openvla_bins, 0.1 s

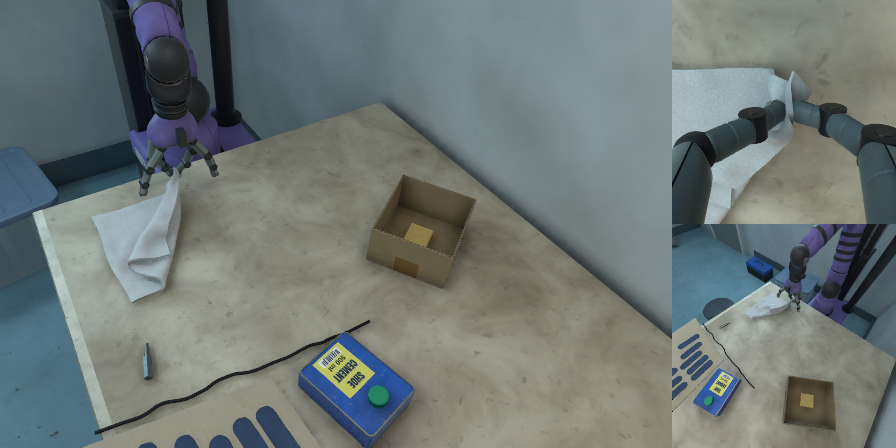R -324 -99 1089, -14 73 67, 82 -30 49, 1, tips 19 -5 145, 18 12 144, -18 75 147, -18 -74 147. Camera 801, 8 -70 -71

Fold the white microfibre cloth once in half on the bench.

131 127 132 126 128 128 0 128 128 128 128 128 128 128 128 128 128 128 128
